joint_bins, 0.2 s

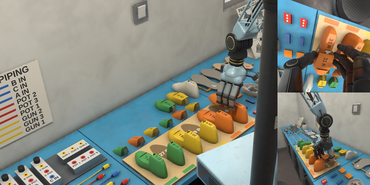R joints 45 42 25 114 -25 29 -121, 602 -229 96, 2 8 -100, -46 89 6, 50, tips 0 -32 176, 30 50 178, 0 41 180, -30 41 180. Torso joints 530. Camera -557 700 1067, 78 -33 -53, -44 -89 -9

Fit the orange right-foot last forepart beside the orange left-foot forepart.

127 130 127 127 127 126 129 59 128 128 128 128 128 128 128 128 128 128 128 128 128
